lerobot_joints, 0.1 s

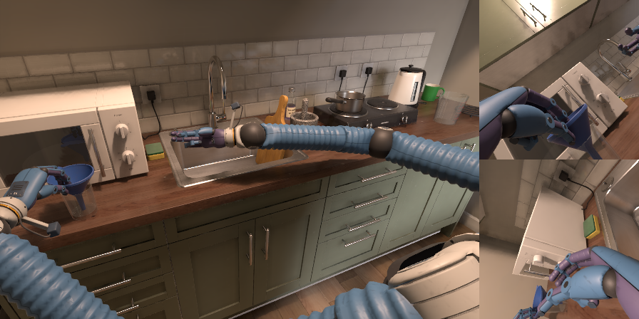R joints 91 -2 -80 80 -147 20 -14, 722 507 363, -17 96 22, 87 25 -42, 36, tips 15 16 145, 24 67 142, 7 67 142, -9 31 70. L joints 36 45 44 87 85 -78 -40, 656 829 298, 73 -27 -63, -60 19 -78, 3, tips 15 -33 144, 23 -52 143, 6 -50 143, -10 -36 58. Torso joints 241. Camera -56 623 711, 80 -33 -49, -38 -92 -1
{"right_j1.pos": 91.5, "right_j2.pos": -2.5, "right_j3.pos": -79.8, "right_j4.pos": 80.5, "right_j5.pos": -146.7, "right_j6.pos": 19.6, "right_j7.pos": -14.3, "right_grip.pos": 31, "right_thumb_x.pos": 14.9, "right_thumb_y.pos": 16.4, "right_thumb_z.pos": 144.6, "right_index_x.pos": 23.8, "right_index_y.pos": 66.8, "right_index_z.pos": 142.4, "right_middle_x.pos": 6.7, "right_middle_y.pos": 67.1, "right_middle_z.pos": 141.9, "right_ring_x.pos": -8.6, "right_ring_y.pos": 31.3, "right_ring_z.pos": 70.4, "left_j1.pos": 35.7, "left_j2.pos": 45.2, "left_j3.pos": 43.8, "left_j4.pos": 86.6, "left_j5.pos": 85.2, "left_j6.pos": -77.9, "left_j7.pos": -39.9, "left_grip.pos": 3, "left_thumb_x.pos": 14.8, "left_thumb_y.pos": -32.5, "left_thumb_z.pos": 144.2, "left_index_x.pos": 23.4, "left_index_y.pos": -51.5, "left_index_z.pos": 143.5, "left_middle_x.pos": 5.8, "left_middle_y.pos": -49.9, "left_middle_z.pos": 142.7, "left_ring_x.pos": -9.6, "left_ring_y.pos": -35.8, "left_ring_z.pos": 57.6, "t1.pos": 240.8}

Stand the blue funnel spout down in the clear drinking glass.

{"right_j1.pos": 91.5, "right_j2.pos": -2.5, "right_j3.pos": -79.8, "right_j4.pos": 80.5, "right_j5.pos": -146.7, "right_j6.pos": 19.6, "right_j7.pos": -14.3, "right_grip.pos": 31, "right_thumb_x.pos": 15.1, "right_thumb_y.pos": 16.0, "right_thumb_z.pos": 144.6, "right_index_x.pos": 23.6, "right_index_y.pos": 67.0, "right_index_z.pos": 142.2, "right_middle_x.pos": 6.7, "right_middle_y.pos": 67.0, "right_middle_z.pos": 141.9, "right_ring_x.pos": -8.6, "right_ring_y.pos": 31.4, "right_ring_z.pos": 70.4, "left_j1.pos": 35.7, "left_j2.pos": 45.2, "left_j3.pos": 43.8, "left_j4.pos": 86.7, "left_j5.pos": 85.2, "left_j6.pos": -77.9, "left_j7.pos": -39.9, "left_grip.pos": 3, "left_thumb_x.pos": 14.8, "left_thumb_y.pos": -32.5, "left_thumb_z.pos": 145.2, "left_index_x.pos": 23.4, "left_index_y.pos": -52.5, "left_index_z.pos": 142.5, "left_middle_x.pos": 5.7, "left_middle_y.pos": -50.3, "left_middle_z.pos": 142.2, "left_ring_x.pos": -9.6, "left_ring_y.pos": -35.9, "left_ring_z.pos": 57.6, "t1.pos": 240.8}
